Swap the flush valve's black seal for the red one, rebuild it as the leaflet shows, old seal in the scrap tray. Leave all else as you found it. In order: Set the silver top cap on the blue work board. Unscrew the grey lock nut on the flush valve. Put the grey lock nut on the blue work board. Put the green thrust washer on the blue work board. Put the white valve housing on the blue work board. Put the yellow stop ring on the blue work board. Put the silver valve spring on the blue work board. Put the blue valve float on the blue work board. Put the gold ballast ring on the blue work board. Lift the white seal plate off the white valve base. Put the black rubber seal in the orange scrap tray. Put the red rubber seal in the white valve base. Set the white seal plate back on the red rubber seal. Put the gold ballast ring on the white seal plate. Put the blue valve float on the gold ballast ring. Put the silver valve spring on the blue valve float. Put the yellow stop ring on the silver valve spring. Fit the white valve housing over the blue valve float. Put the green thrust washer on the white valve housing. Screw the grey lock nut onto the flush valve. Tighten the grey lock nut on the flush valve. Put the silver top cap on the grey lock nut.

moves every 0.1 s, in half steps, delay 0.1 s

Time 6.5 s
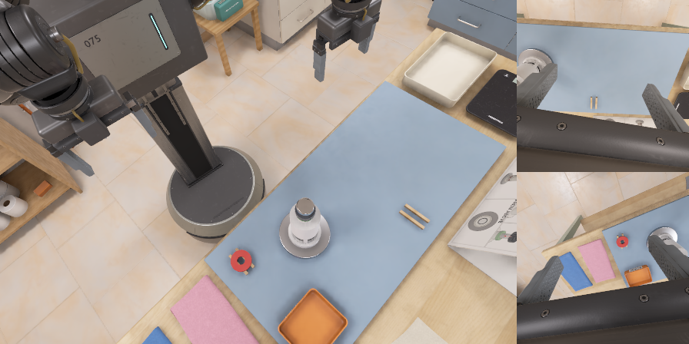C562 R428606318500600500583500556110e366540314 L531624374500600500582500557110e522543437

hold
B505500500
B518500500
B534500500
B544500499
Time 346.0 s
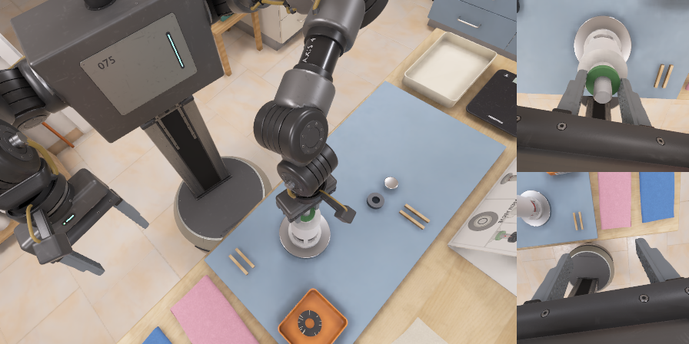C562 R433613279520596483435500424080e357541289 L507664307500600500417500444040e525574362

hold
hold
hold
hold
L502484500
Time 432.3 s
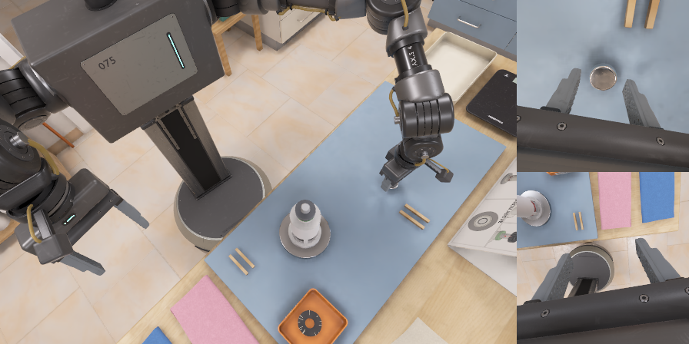C562 R434613279520596483435500424080e357541289 L569700338500600500418500443055e555603391

L498508502500500500503
L498516504500500500497
L496524504
L498522504498500500497
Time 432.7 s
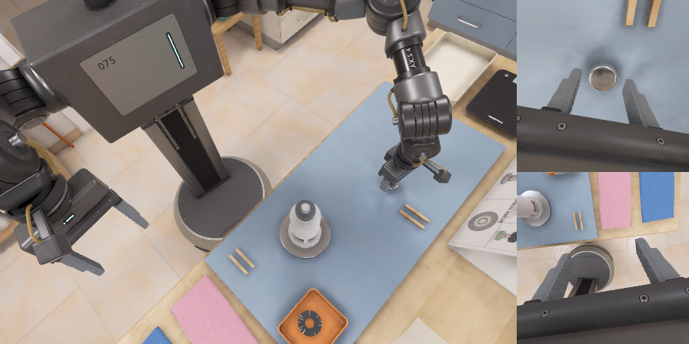C562 R433613279520596483435500424080e357541289 L568702339500600500418500443052e555605391

L496518502
L498512502
L498510500
L500508500
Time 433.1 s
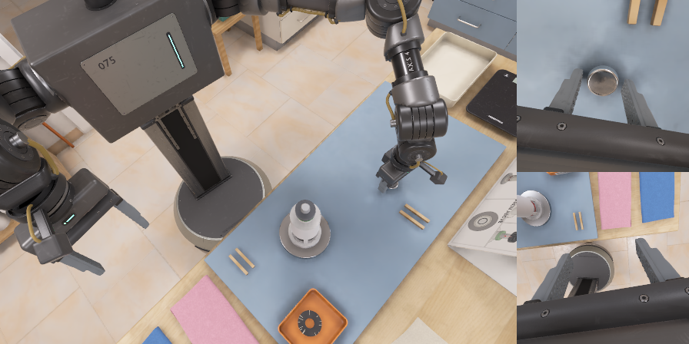C562 R433613279520596483435500424080e357541289 L568705339500600500418500443051e555606392

hold
hold
L500500500500500500460
L500500500500500500460
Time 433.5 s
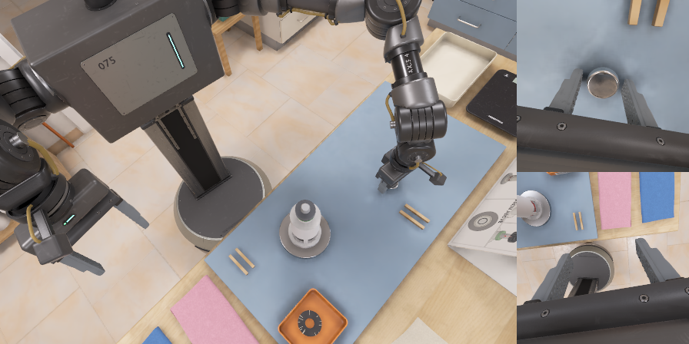C562 R434613279520596483435500424080e357541289 L568706339500600500418500443050e555607392

L498500500500500500460
L498500500500500500463
hold
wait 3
L500486500
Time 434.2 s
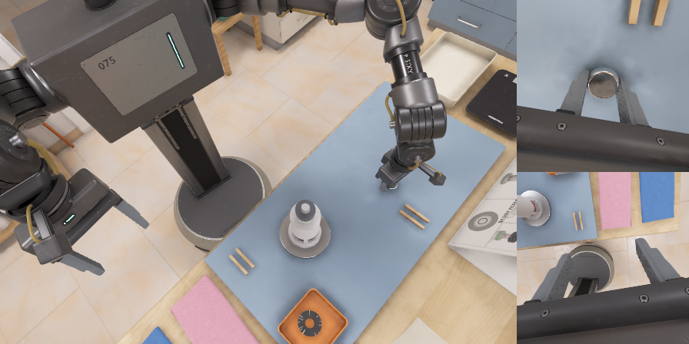C562 R433613279520596483435500424080e357541289 L568706339500600500418500443036e555607392

L500468500
L498442500
L496426502
L494414500
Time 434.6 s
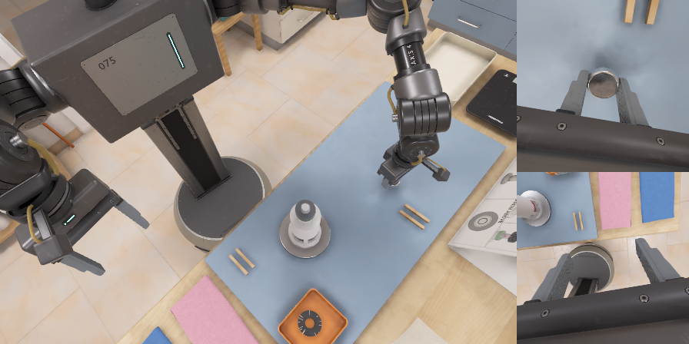C562 R434613279520596483435500424080e357541289 L568697339500600499418500443036e556601394

L490410498
L482408492
L470412486
L456416476e482444484
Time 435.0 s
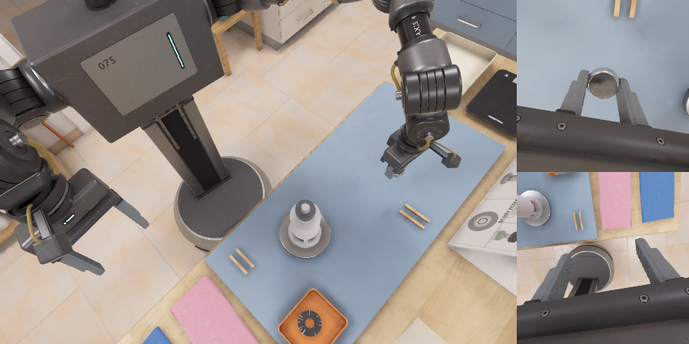C562 R434613279520596483435500424080e357541289 L564679338500600499418500443036e555591395

L446418469e472432476
L440422467e468434472
L438424463e462436470
L436426461e458438468
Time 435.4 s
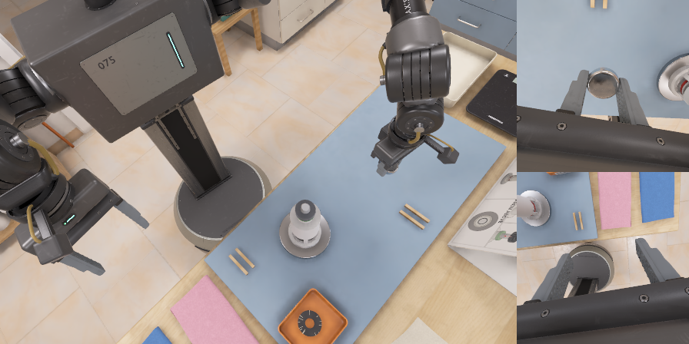C562 R433613279520596483435500424080e357541289 L554664331500600500418500443036e549578391

L436434461e458446466
L432444461e458456464
L426454459e454456462
L426466461e456464464
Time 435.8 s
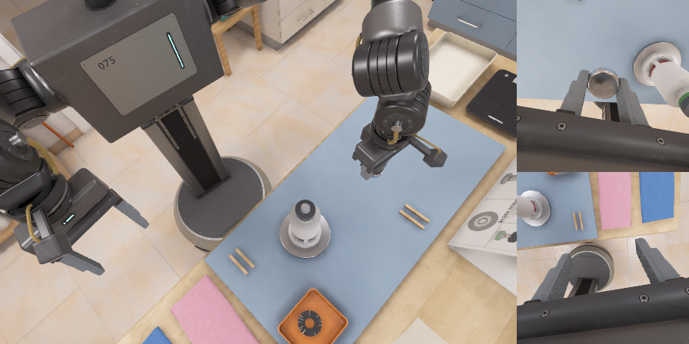C562 R434613279520596483435500424080e357541289 L541652323500600500418500443036e541568384

L426474465
L424482465
L426490465
L426496465
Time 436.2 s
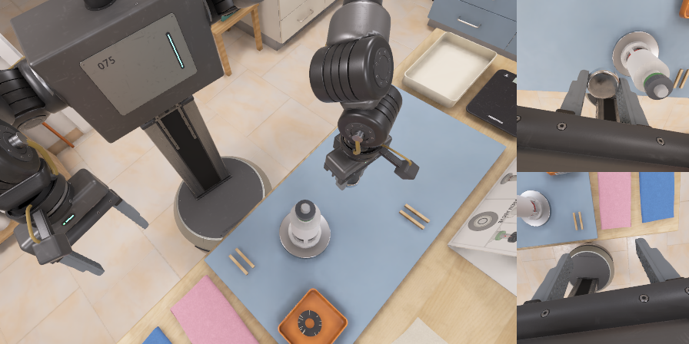C562 R433613279520596483435500424080e357541289 L526648316500600500418500443036e534565377

L426498465
L428500465
L434502469
L448506477
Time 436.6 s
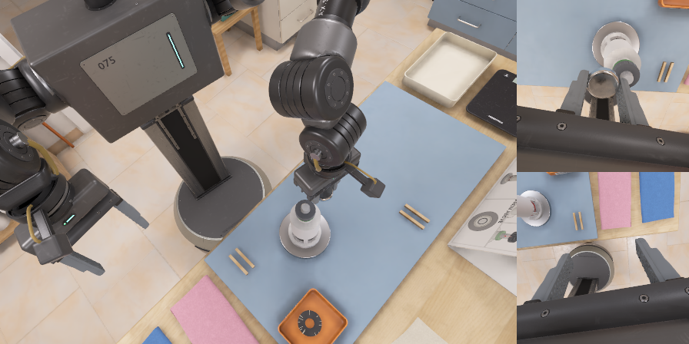C562 R433613279520596483435500424080e357541289 L512648310500600500418500443036e527565369

L464508486
L482514492
L490518494
L492520496
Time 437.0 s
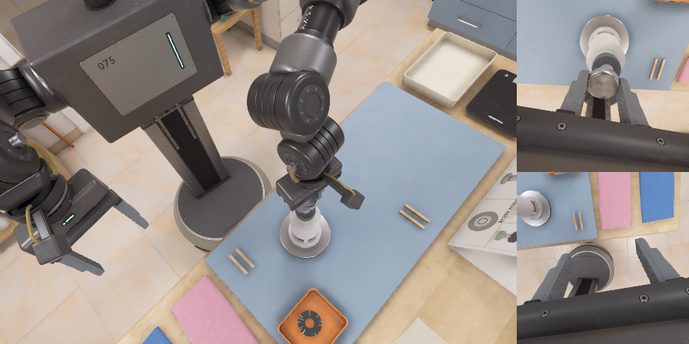C562 R433613279520596483435500424080e357541289 L507651307500600500418500443036e525567365

L494518496
L496512498
hold
hold
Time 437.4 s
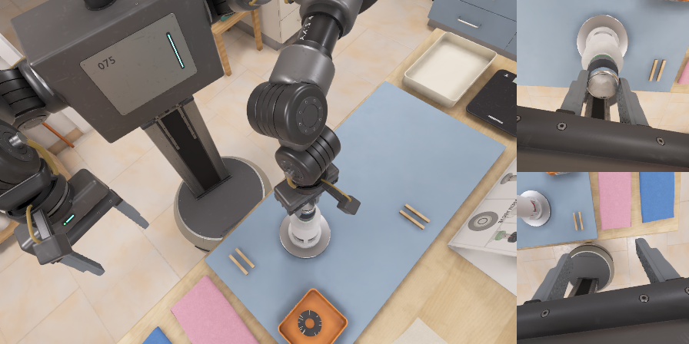C562 R433613279520596483435500424080e357541289 L506653307500600500418500443036e525569364

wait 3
L500502502
L500504504
L500506504
L500504502
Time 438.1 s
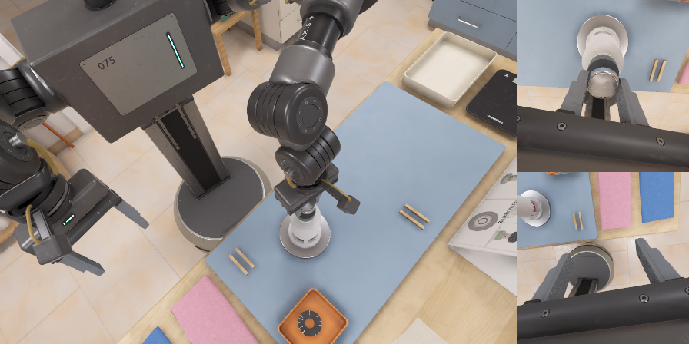C562 R433613279520596483435500424080e357541289 L506654307500600500418500443036e525569365

L500504500
L500504500
L500504500
L500506500
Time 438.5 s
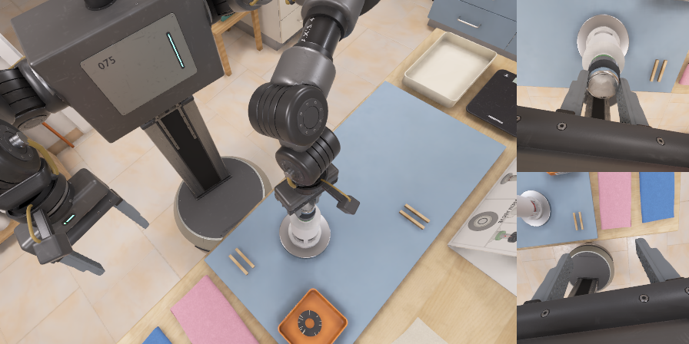C562 R433613279520596483435500424080e357541289 L506655307500600500418500443036e525570364

L500506502
L500506502
L500504500
L500506500
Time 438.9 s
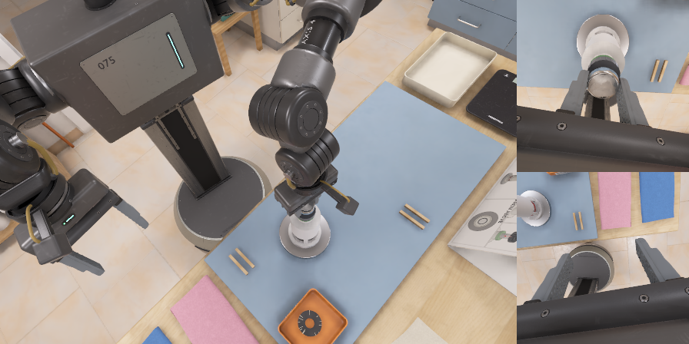C562 R433613279520596483435500424080e357541289 L506656307500600500418499443036e526570364

L500506500
L502506500
L502506500
L502508500
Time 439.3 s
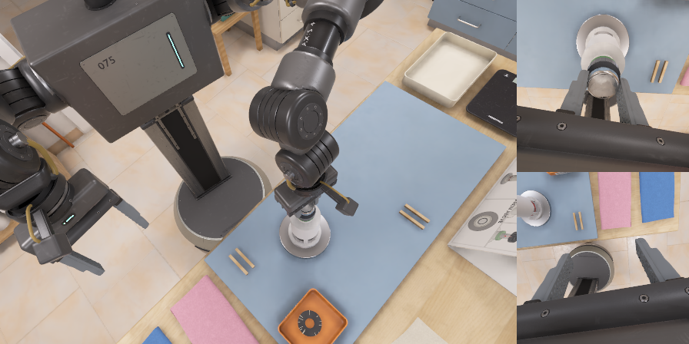C562 R433613279520596483435500424080e357541289 L506657307500600500418500443036e526571364

L502510500
L502512500
L500514500
L500514500
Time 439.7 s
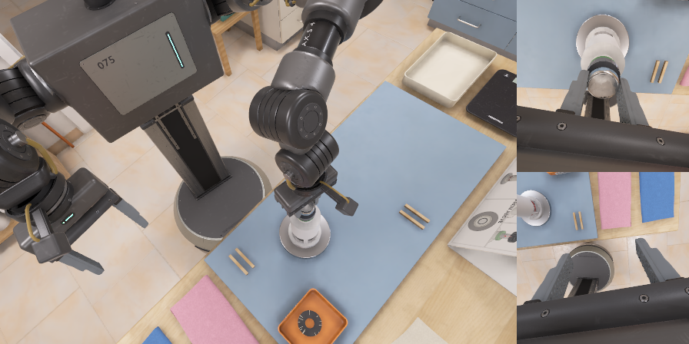C562 R433613279520596483435500424080e357541289 L506657307500600499418499443036e526571364

L500516500
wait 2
L500514500502500500500
L502512500
L502510500
L502506500
L502504500
L502502500
hold
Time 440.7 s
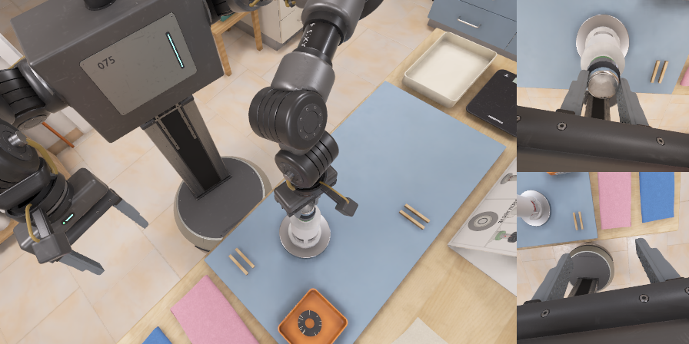C562 R433613279520596483435500424080e357541289 L506657307500600500418500443036e526571364

L502500500
hold
L502498500
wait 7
L500500500e494492500
L500500500500500500524
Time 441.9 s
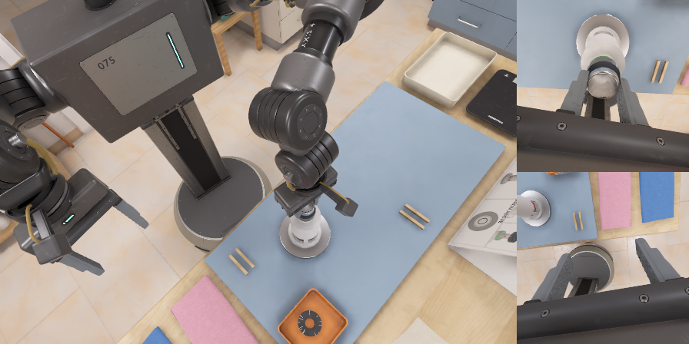C562 R433613279520596483435500424080e357541289 L506657307500600500418500443036e525571364

hold
hold
hold
hold
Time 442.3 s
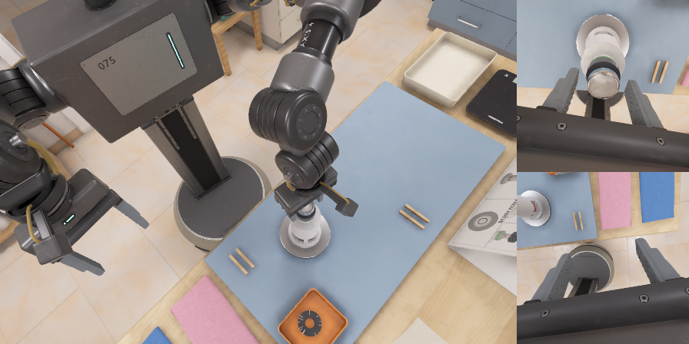C562 R434613279520596483435500424080e357541289 L506657307500600500418500443060e525570364

hold
L500484502500500500503
L500468502500500500507
L500450502
L502444504500500500504e486458514
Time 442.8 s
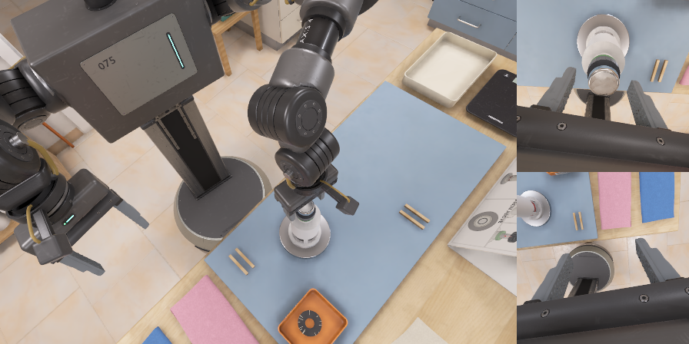C562 R434613279520596483435500424080e357541289 L506653307500600500418500443067e524567365

L508442514
L516446526500502500503
L532452546e517458552
L547460562500500500500e525454568
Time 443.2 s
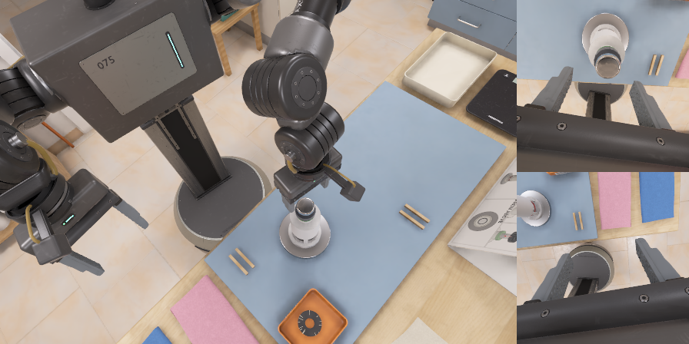C562 R433613279520596483435500424080e357541289 L508642310500600500417500444074e525559372

L557466575
L557470577502500500505
L555470577502500500500
L553468573502500500503
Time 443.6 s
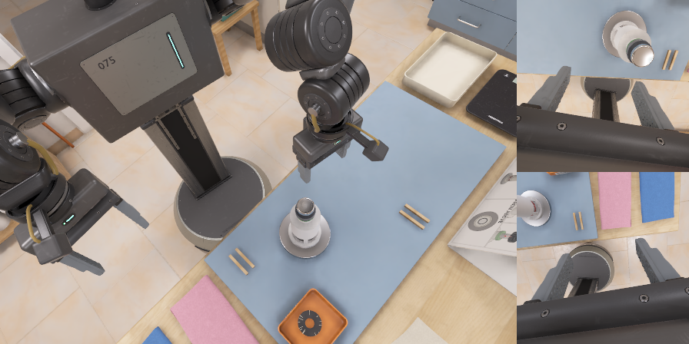C562 R434613279520596483435500424080e357541289 L519636325500600500417500444079e532553387

L551468575
L549470576500500500500
L547472576e523484580
L545474568500500500503e515484572
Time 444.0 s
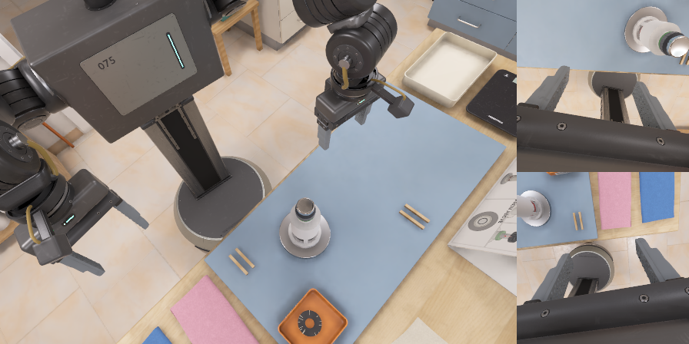C562 R433613279520596483435500424080e357541289 L529630339500600500417500444082e538550403

L535478554e503480556
L524484536e494480540
L512490518e490484520
hold
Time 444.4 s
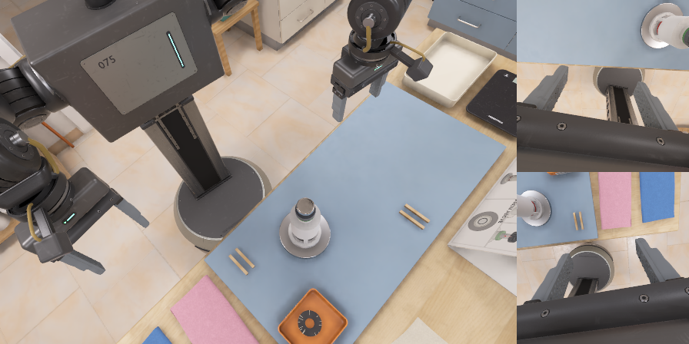C562 R434613279520596483435500424080e357541289 L535626349500600499417500444085e538547412

hold
hold
hold
hold
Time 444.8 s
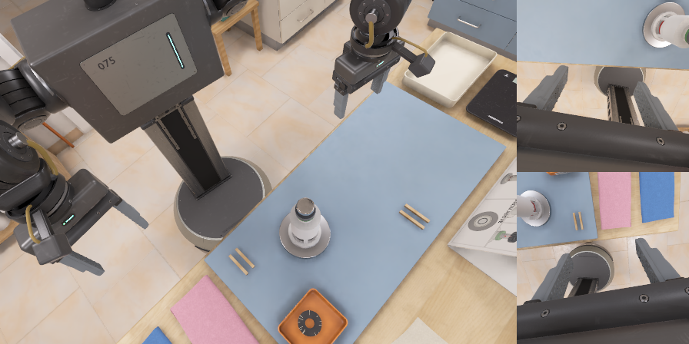C562 R433613279520596483435500424080e357541289 L535625349500600500417500444085e537546412

hold
hold
hold
hold
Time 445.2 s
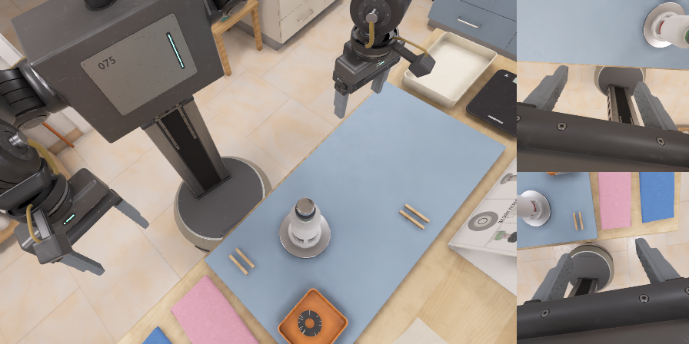C562 R433613279520596483435500424080e357541289 L535625349500600500417500444085e537546412

hold
hold
hold
hold
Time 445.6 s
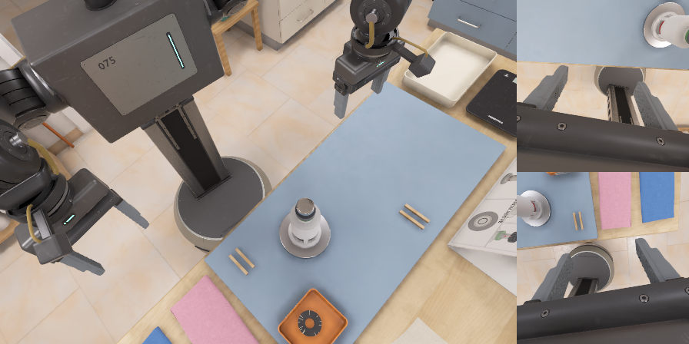C562 R434613279520596483435500424080e357541289 L535625349500600500417500444085e537546412

done
